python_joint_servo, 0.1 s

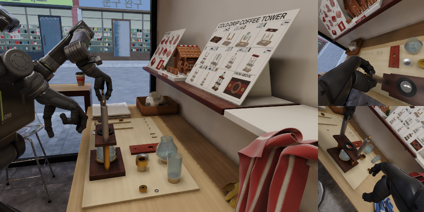R joints 139 68 -111 136 95 -61 35, 361 -182 1033, 0 1 -100, 82 57 0, 63, tips 15 8 125, 24 85 126, 6 86 126, -10 40 66, -22 39 59. L joints 144 25 -114 119 104 -99 134, 392 138 1059, -2 1 -100, -58 -81 0, 17, tips 15 -30 125, 24 -60 125, 5 -63 126, -10 -43 56, -22 -42 51. Torso joints 235. Base. Camera 642 -770 1281, 0 96 -27, 100 1 2
right.servo_j([2.433, 1.186, -1.936, 2.370, 1.662, -1.072, 0.617])
right.gripper.move(0.063)
right.move_thumb(0.015, 0.008, 0.125)
right.move_index(0.024, 0.085, 0.126)
right.move_middle(0.006, 0.086, 0.126)
right.move_ring(-0.010, 0.040, 0.066)
right.move_little(-0.022, 0.039, 0.059)
left.servo_j([2.515, 0.433, -1.988, 2.069, 1.809, -1.721, 2.335])
left.gripper.move(0.017)
left.move_thumb(0.015, -0.030, 0.125)
left.move_index(0.024, -0.060, 0.125)
left.move_middle(0.005, -0.063, 0.126)
left.move_ring(-0.010, -0.043, 0.056)
left.move_little(-0.022, -0.042, 0.051)
torso.move(0.235)
base.move(0.000, 0.000, 0.000)

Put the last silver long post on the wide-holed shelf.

right.servo_j([2.434, 1.184, -1.935, 2.369, 1.663, -1.072, 0.618])
right.move_thumb(0.015, 0.007, 0.125)
right.move_index(0.024, 0.086, 0.126)
right.move_little(-0.021, 0.039, 0.058)
left.servo_j([2.510, 0.611, -1.932, 2.228, 1.606, -1.550, 1.917])
left.gripper.move(0.002)
left.move_thumb(0.015, -0.044, 0.121)
left.move_index(0.023, -0.055, 0.123)
left.move_middle(0.006, -0.056, 0.123)
left.move_ring(-0.010, -0.042, 0.056)
left.move_little(-0.022, -0.041, 0.051)
